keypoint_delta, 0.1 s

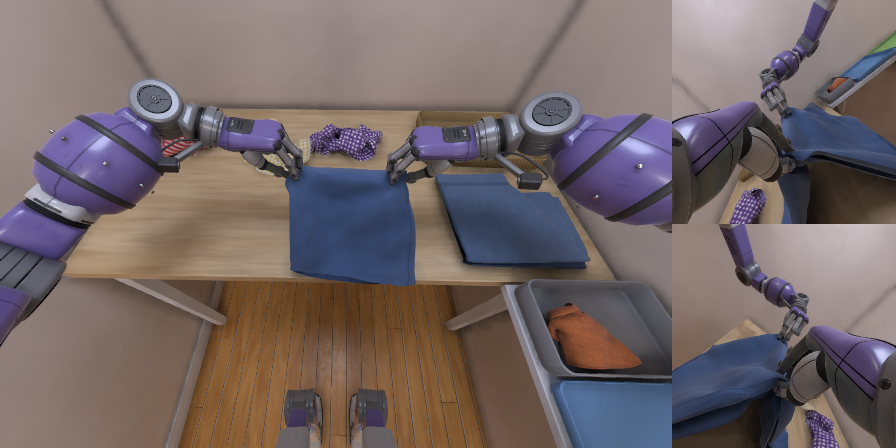R 121 341 325, -46 88 12, -88 -47 5, 2, tips 15 38 123, 23 55 125, 6 55 125, -10 43 56. L -87 341 340, 47 88 6, -88 47 5, 0, tips 17 -38 123, 24 -52 125, 5 -51 125, -10 -43 55. Base. Head 0 57. Camera 1314, 0 84 54, 100 0 0

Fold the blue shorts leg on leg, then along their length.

R503481515494497507502501506t502518492i498489495m500492495r500499501 L501481514502499507502498507t501481491i497511495m500509495r500501501
